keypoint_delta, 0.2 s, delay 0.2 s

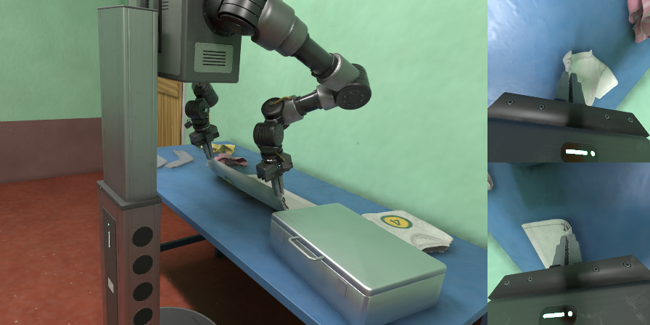R 148 431 1123, 27 94 19, -77 33 -55, 4. L -109 431 1480, 27 94 19, 76 -33 55, 4. Base. Camera 541, 2 29 96, 100 -8 0

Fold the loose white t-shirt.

R481533484497501500489502495 L480532486497502497490503492 B500500500
